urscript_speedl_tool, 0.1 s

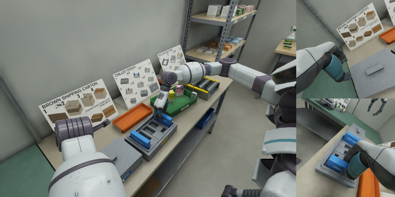R 97 706 769, 7 100 -1, -61 3 -79, 21, tips 21 31 153, 31 73 155, 7 73 155. L -267 546 372, 0 100 0, 77 0 -64, 48, tips 21 -24 153, 30 -92 155, 6 -92 155. Base. Camera 1671, 1 59 81, 100 -1 0

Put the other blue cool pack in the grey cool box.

speedl(in_tool([-0.005, 0.002, 0.048, 0.00, 0.00, 0.00]), a=5) # right
rq_move(242) # right
set_thumb([-0.008, -0.090, 0.050]) # right
set_index([-0.006, 0.062, 0.023]) # right
set_middle([-0.003, 0.033, 0.020]) # right
speedl(in_tool([0.000, 0.000, 0.000, 0.00, 0.00, 0.00]), a=5) # left
rq_move(152) # left
set_thumb([0.000, 0.000, 0.000]) # left
set_index([0.000, 0.000, 0.000]) # left
set_middle([0.000, 0.000, 0.000]) # left
set_base([0.000, 0.000, 0.00])
